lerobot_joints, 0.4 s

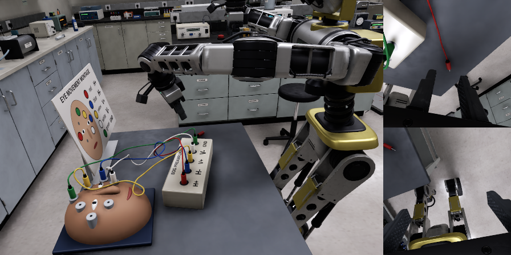R joints 104 38 -66 118 -63 113 -92, 315 -130 278, 0 0 -100, 0 -100 0, 110. L joints 102 27 -108 67 -51 84 62, 503 114 127, -26 -32 -91, 48 -86 16, 32. Torso joints 405. Base. Camera 407 880 487, 7 -88 -48, -100 -6 -5
{"right_j1.pos": 104.2, "right_j2.pos": 38.1, "right_j3.pos": -65.7, "right_j4.pos": 117.6, "right_j5.pos": -63.0, "right_j6.pos": 112.6, "right_j7.pos": -92.5, "right_grip.pos": 100, "left_j1.pos": 101.6, "left_j2.pos": 26.8, "left_j3.pos": -107.7, "left_j4.pos": 67.0, "left_j5.pos": -51.0, "left_j6.pos": 84.4, "left_j7.pos": 61.8, "left_grip.pos": 29, "t1.pos": 405.0, "forward.pos": 0.0, "left.pos": 0.0, "turn_left.pos": 0.0}

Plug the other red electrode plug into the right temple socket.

{"right_j1.pos": 104.1, "right_j2.pos": 38.1, "right_j3.pos": -65.7, "right_j4.pos": 117.7, "right_j5.pos": -63.0, "right_j6.pos": 112.5, "right_j7.pos": -92.5, "right_grip.pos": 100, "left_j1.pos": 92.6, "left_j2.pos": 17.5, "left_j3.pos": -108.6, "left_j4.pos": 56.9, "left_j5.pos": -45.6, "left_j6.pos": 88.4, "left_j7.pos": 66.3, "left_grip.pos": 30, "t1.pos": 405.2, "forward.pos": 0.0, "left.pos": 0.0, "turn_left.pos": 0.0}
